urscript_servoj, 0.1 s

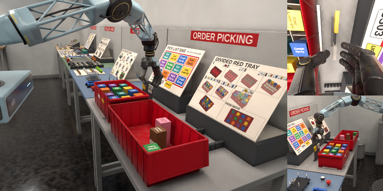R joints -15 67 44 62 -47 64 49, 791 500 161, 7 1 -100, 99 15 7, 30, tips 0 -28 176, 30 26 178, 0 25 178, -30 26 178. Torso joints 628. Base. Camera 380 -726 508, 27 91 -31, 96 -28 2
servoj([-0.2600, 1.1708, 0.7660, 1.0786, -0.8284, 1.1122, 0.8624])
rq_move(205)
set_thumb([0.000, -0.028, 0.176])
set_index([0.030, 0.026, 0.178])
set_middle([0.000, 0.025, 0.178])
set_ring([-0.030, 0.026, 0.178])
set_torso([0.628])
set_base([0.000, 0.000, 0.0000])

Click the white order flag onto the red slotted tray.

servoj([-0.2608, 1.1766, 0.7600, 1.0833, -0.8307, 1.0986, 0.8658])
rq_move(206)
set_thumb([0.000, -0.028, 0.177])
